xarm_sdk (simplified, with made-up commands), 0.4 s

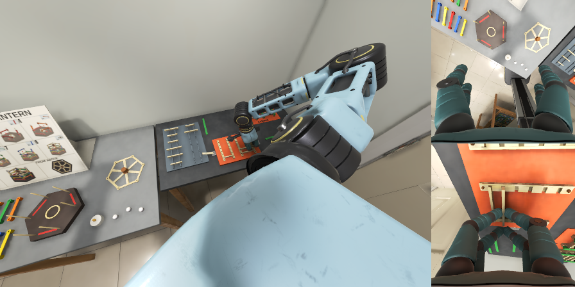R 236 -447 839, -25 -21 -94, 85 -51 -11, 0, tips 19 -7 131, 19 9 131, -19 6 131, -19 -6 131. L 533 249 1180, 0 0 -100, 0 -100 0, 112, tips 19 66 131, 19 -66 131, -19 -66 131, -19 66 131. Base. Head -47 57. Camera 102 -52 1430, 38 -40 -84, -73 -69 0
right.set_servo_cartesian([236.0, -447.0, 838.8, -173.4, 18.1, 60.9])
right.set_gripper_position(0)
right.move_thumb(18.5, -7.3, 131.1)
right.move_index(18.6, 8.6, 131.1)
right.move_middle(-18.6, 6.4, 131.0)
right.move_ring(-18.6, -5.7, 131.2)
left.set_servo_cartesian([533.2, 248.6, 1180.1, -180.0, 0.1, 0.0])
left.set_gripper_position(850)
left.move_thumb(18.6, 66.1, 131.0)
left.move_index(18.6, -66.1, 131.0)
left.move_middle(-18.6, -66.1, 131.0)
left.move_ring(-18.6, 66.1, 131.0)
base.move(0.0, 0.0, 0.0)
head.move(-46.7, 56.5)

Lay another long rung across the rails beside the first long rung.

right.set_servo_cartesian([236.2, -446.8, 835.1, -173.4, 18.0, 60.9])
right.move_thumb(18.5, -2.2, 129.1)
right.move_index(18.6, 0.6, 128.0)
right.move_middle(-18.6, -1.2, 127.9)
right.move_ring(-18.6, 1.9, 128.1)
left.set_servo_cartesian([533.3, 248.6, 1180.0, -180.0, 0.1, 0.0])
base.move(0.0, -0.1, 0.0)
head.move(-46.6, 56.5)
